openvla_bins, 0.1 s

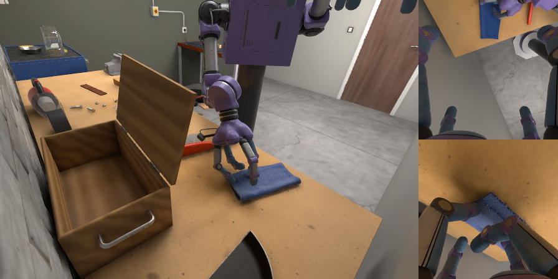R 98 116 664, 19 98 6, 91 -20 38, 40, tips 0 -30 179, -23 0 138, 0 30 179, -72 0 179. L 290 -293 439, -5 84 54, -92 -25 30, 195, tips 0 110 179, 110 0 179, 0 -110 179, -110 0 179. Camera 478, 5 -84 -54

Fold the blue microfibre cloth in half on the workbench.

128 128 128 128 128 128 53 128 128 128 128 128 128 128 128 128 128 128 128 128 128 128 128 128 128 255 128 128 128 128 128 128 128 128 128 128 128 128
